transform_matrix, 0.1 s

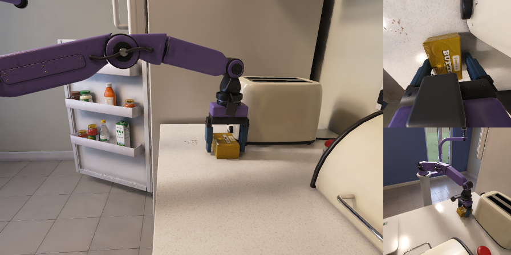R 664 119 20, 0 0 -100, 100 1 0, 84. Camera 500 -511 300, 10 94 -33, 99 -10 3
matrix: -0.014 1.000 -0.005 0.664 1.000 0.014 0.000 0.119 0.000 -0.005 -1.000 0.020; gripper: 0.084

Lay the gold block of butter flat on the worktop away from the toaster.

matrix: -0.014 1.000 -0.002 0.665 1.000 0.014 0.001 0.119 0.001 -0.002 -1.000 0.019; gripper: 0.057
